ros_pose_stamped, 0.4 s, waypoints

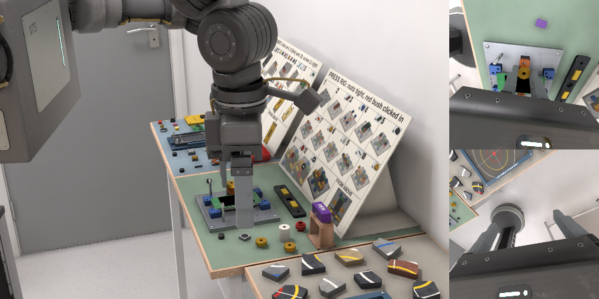R 487 -385 342, 0 0 -100, 0 -100 0, 110. L 450 249 56, 0 0 -100, 99 14 0, 24. Base. Camera 495 -1078 699, -4 92 -39, 100 2 -5
right_pose: {position: {x: 0.4871, y: -0.3847, z: 0.3418}, orientation: {x: 1.000, y: 0.000, z: 0.000, w: 0.000}}
right_gripper: {position: 0.1100}
left_pose: {position: {x: 0.4496, y: 0.2486, z: 0.0563}, orientation: {x: -0.655, y: -0.755, z: 0.002, w: 0.001}}
left_gripper: {position: 0.0239}
base: {forward: 0.0000, left: 0.0000, turn_left: 0.000}

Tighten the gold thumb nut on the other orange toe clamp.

right_pose: {position: {x: 0.4873, y: -0.3849, z: 0.3415}, orientation: {x: 1.000, y: 0.000, z: 0.000, w: 0.000}}
left_pose: {position: {x: 0.4492, y: 0.2487, z: 0.0568}, orientation: {x: -0.924, y: -0.383, z: 0.002, w: 0.001}}
left_gripper: {position: 0.0005}
base: {forward: 0.0000, left: 0.0000, turn_left: -0.001}
